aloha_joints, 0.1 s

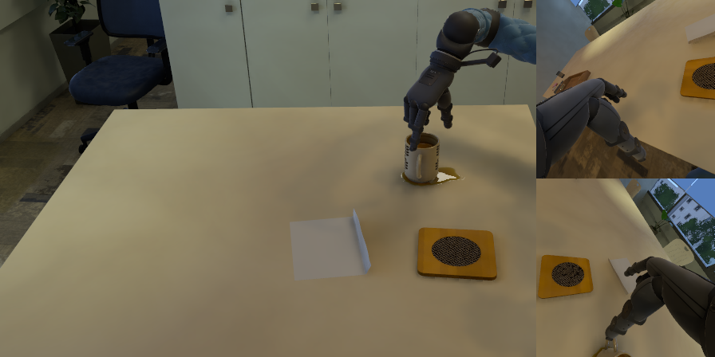R joints 41 93 -14 122 -94 77 -148, 416 -428 202, 0 0 -100, 100 0 0, 71, tips 17 -13 122, 29 105 124, 6 43 77, -13 40 67. L joints 90 5 -69 110 54 -115 89, 430 -42 173, 0 0 -100, -100 0 0, 96, tips 17 13 122, 29 -106 123, 6 -107 125, -18 -107 121. Torso joints 405. Camera 1383 420 926, -46 -70 -54, -80 59 -9
[1.578, 0.090, -1.203, 1.923, 0.948, -2.014, 1.554, 1.00, 0.017, 0.013, 0.122, 0.029, -0.106, 0.123, 0.006, -0.107, 0.125, -0.018, -0.107, 0.121, 0.719, 1.625, -0.238, 2.132, -1.646, 1.349, -2.580, 0.74, 0.017, -0.013, 0.122, 0.029, 0.105, 0.124, 0.006, 0.043, 0.077, -0.013, 0.040, 0.067, 0.405]

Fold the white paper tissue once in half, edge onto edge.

[1.578, 0.090, -1.203, 1.922, 0.948, -2.014, 1.553, 1.00, 0.017, 0.013, 0.122, 0.029, -0.106, 0.124, 0.006, -0.107, 0.125, -0.018, -0.107, 0.121, 0.716, 1.612, -0.235, 2.124, -1.658, 1.357, -2.564, 0.74, 0.017, -0.013, 0.122, 0.029, 0.105, 0.123, 0.006, 0.044, 0.075, -0.013, 0.040, 0.067, 0.405]
